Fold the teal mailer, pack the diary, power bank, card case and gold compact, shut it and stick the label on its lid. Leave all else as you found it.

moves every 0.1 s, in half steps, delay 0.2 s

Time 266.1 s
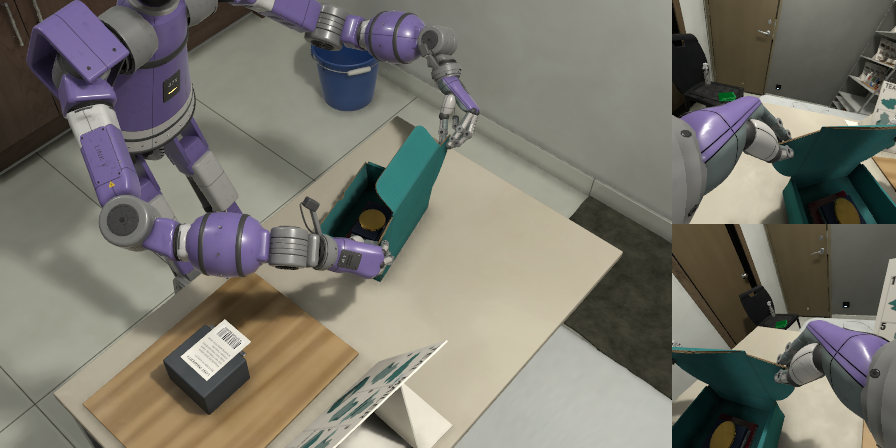C552 R511814483534567566589501454000t515538625i525553626m506553626r490540566e399783474 L550814553463567435413499549000t515461625i524446626m507446626r490460566e485800635

Rt501514495r500500497 Lm500506497r500500497
R498500500500502500500r500500497 L500500502500498500500i498507497r500500497
R494500502500514500500r500500497 L494500504500486500500r500500497
R487500507502530498500 L485498507498470500500i499507497r500500497
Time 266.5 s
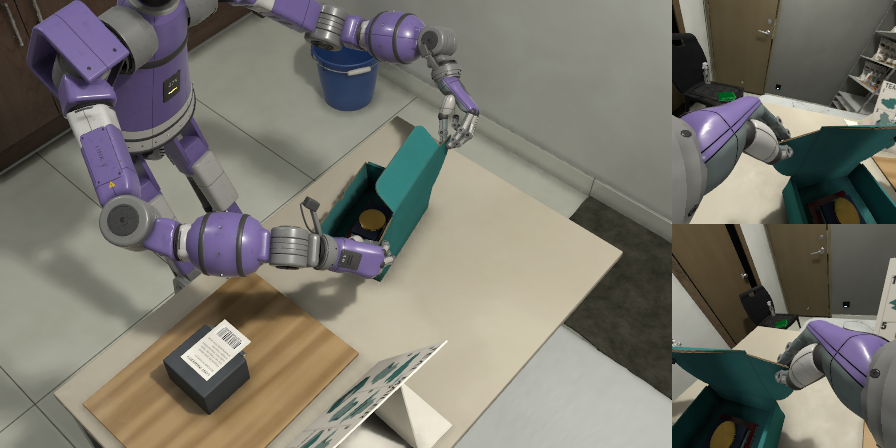C552 R511814483534567566588501453000t515539624i524553626m506552624r490541561e399783474 L550814553463567435413499549000t515460624i523446626m506446625r490460562e485801635

R479500514502536498500r500501497 L479498510496464500500
R479500516502536498500 L479498508496464500500i499506498r500499497
R483500515504538498500 L478498506496462500500e452536506
R485500517504538498500t503513495r500501499 L476498502498462500500e449540492
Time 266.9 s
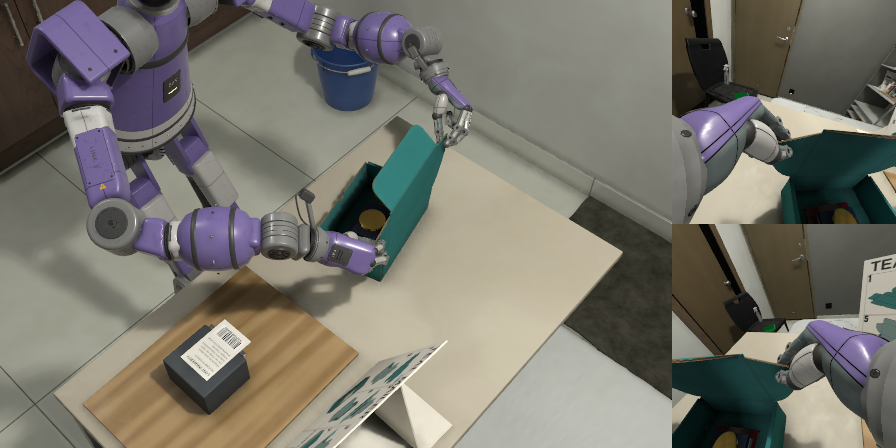C552 R508814485548566558577500436000t514539624i523552626m506553625r490541558e390785472 L547814555478566428404500529000t515460624i524447625m507446625r490460559e477806641

R488500521502538498500 L474498500498464500500t503487495m499508496r500499499
R488500527500540498500 L474498496498462500500
R490500531500540500500 L471502492498462502500
R495500535502538500500t504512496i499492497m499492496r500501499 L467500489500464502500t505489496m499511495r500499499
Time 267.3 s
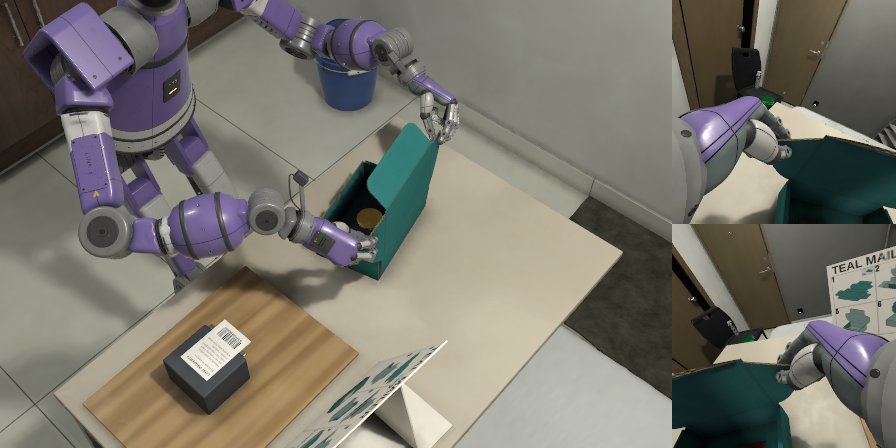C552 R506814486562565545558500419000t514540623i523552626m507555625r490542557e387792476 L544814556497565424400500505000t513459624i523447625m507444625r490458557e469812640

R499500540502538500500 L462500481500464500500
R502502546500538500500e540538553 L462500475500464500500
R504502550500536500500 L463502469500464502500i498509496m499508496e458522433
R510504553500534500500m500496498 L465504461500468502500e473512444
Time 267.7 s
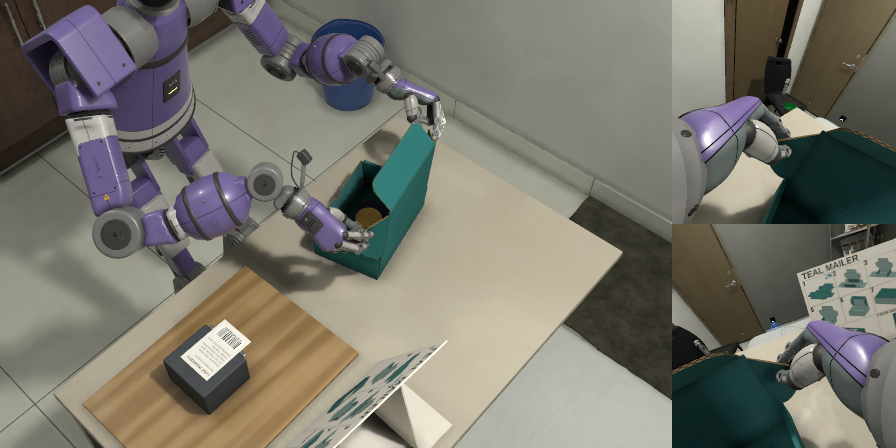C552 R504814491572564525532500405000t515540623i525553626m506554624r490543556e390802486 L539813555519565426403500476000t514458623i524445626m507445625r490457556e457820630

R514504553500524500500 L465504461500478500500i498510496m499505498e487506467
R514508553500514500500i496488496m500499500 L465506465500488498500e493502489
R498516544498506498500 L460514481498498496500e479504514
R479526540496498494500t497515495m500500501 L456524498496504494500t497486495i498512496e459508533
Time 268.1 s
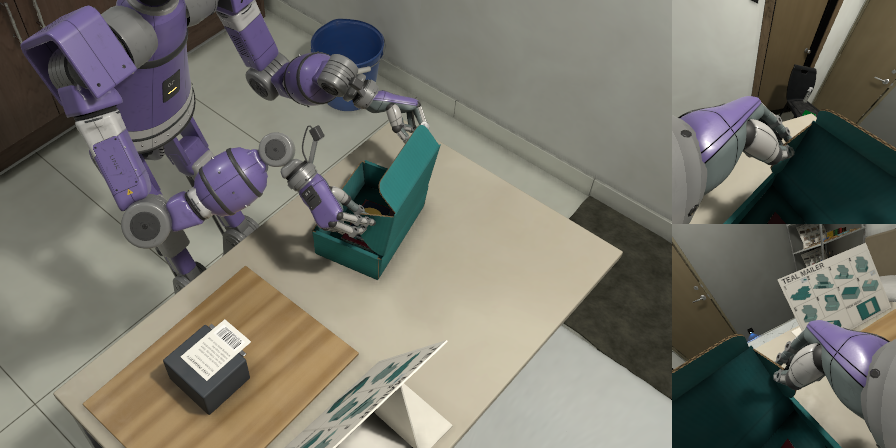C552 R505813500577563506507500400000t518538624i526556627m506551623r490543556e399808497 L532813550536564432412501453001t518461624i524442626m506447624r490457555e451823619

R469536535495492490500 L456534506493510491500
R468542531495488490500t496514495i496483494m500498499 L460542507493512491500
R472548524493488491500 L469546509493512491500
R476552520493488491500 L473550510493514489500t497487495
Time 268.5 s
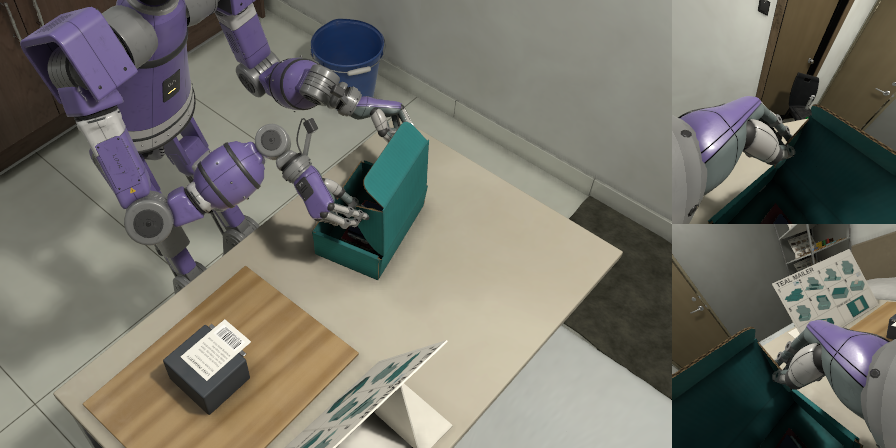C552 R500816506581558500503496400004t519538625i526560628m506553625r490543556e396812501 L525816551543559431413505450004t518461624i525439627m506445626r490457555e443824625

R477556516493488491500 L477556510495514488500
R479556514491486489500e451504494 L479556510495512488500e457488540
R481558512491486489500e459502493 L483558507493512489500e458490527
R485556509491488489500i494482494m499496498e466502501 L486556505493512487500e463492517
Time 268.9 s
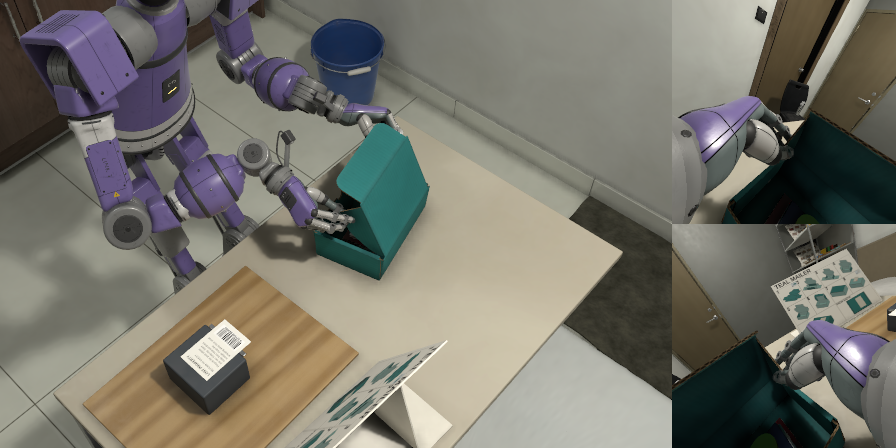C552 R493825509587548500507488401003t516538625i527560628m506552624r490543556e381816501 L519825556545549426412514455004t516461624i525439627m506445626r490457555e428823638

R493542509494490495500 L490542501497510492500e481494512
R501520508 L494520495e498498506
R503512508500496504500 L497512492t501486495i497515495m500506497e506500505
Le511500507
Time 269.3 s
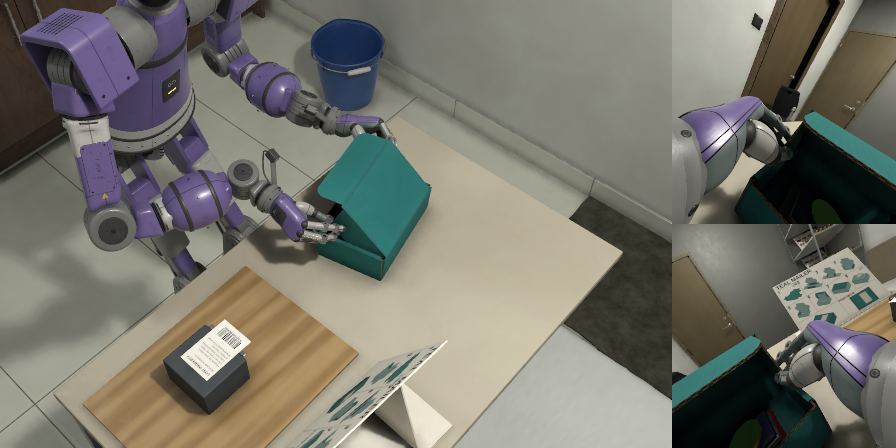C552 R489832509591541502511481402003t515537625i526559628m506552624r490543556e376816501 L517832558546542422411520458005t515462624i525439627m506445626r490457555e421821639

hold
hold
Rt500512496i496485495m500497498
Rt500505499i498494499m500499500
Rt500499500i500501500m500501500
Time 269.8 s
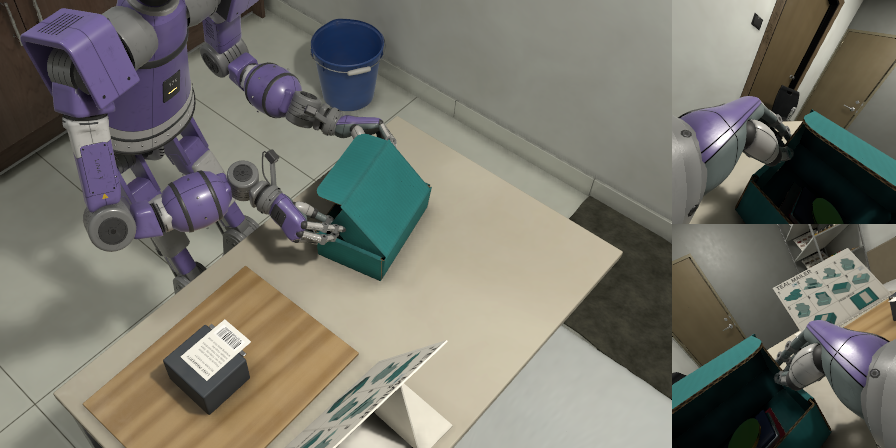C552 R489833510591541502510481402004t515537625i526559628m506552624r490543556e376816502 L517833558546542422411520458005t515462624i525439627m507445626r490457555e421822639

Rt500499500
Rt499499500i500502500m500503500
Rt499499499i500506500m500503500
Rt499497499i499501498m500506500r500499501
